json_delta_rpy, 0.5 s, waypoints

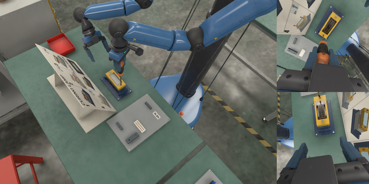R 512 -294 953, 0 57 -82, 100 0 0, 92. L 523 -100 1073, 1 1 -100, -93 -36 -1, 31. Base. Camera 844 347 1824, -35 -34 -88, -76 65 5

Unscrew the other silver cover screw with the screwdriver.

{"right": {"position": {"x": 0.0, "y": 0.0, "z": 0.1}}, "left": {"position": {"x": 0.0, "y": 0.0, "z": 6.0}, "rotation": {"roll": 0.0, "pitch": 0.1, "yaw": 0.0}, "grip": 0.00}, "base": {"forward": 0.0, "left": 0.1, "turn_left": 0.0}}
